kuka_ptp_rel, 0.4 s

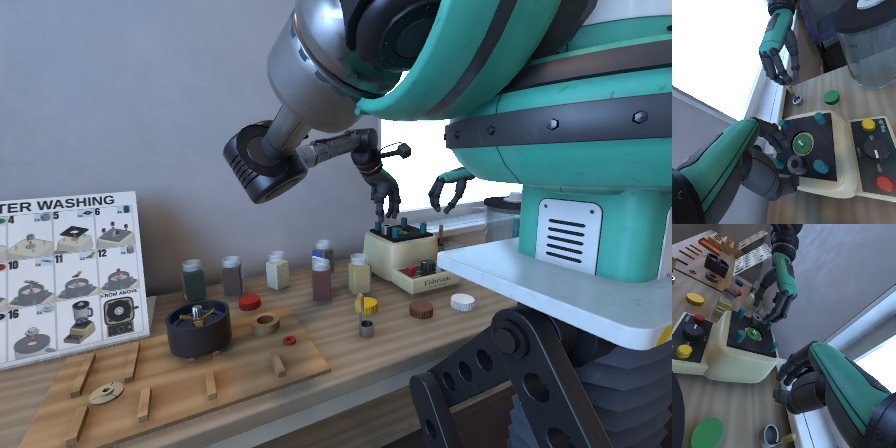R joints -62 140 14 77 -148 -45 -120, 539 -271 150, 12 24 -96, 42 87 26, 10, tips 15 35 124, 21 59 125, 4 60 125, -12 60 122, -27 62 109. L joints 61 17 -66 81 60 -61 -3, 521 -71 154, 0 0 -100, -53 85 0, 42, tips 15 -18 124, 24 -75 125, 6 -75 125, -10 -40 66, -21 -39 59. Torso joints 341. Base. Camera -214 372 343, 90 -36 -24, -38 -92 -3

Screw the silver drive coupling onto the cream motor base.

R: GRIP(9.8)
L: PTP_REL {A1 -0.86, A2 -0.15, A3 -0.34, A4 -0.82, A5 -0.42, A6 1.13, A7 -0.59}
L: GRIP(41.3)
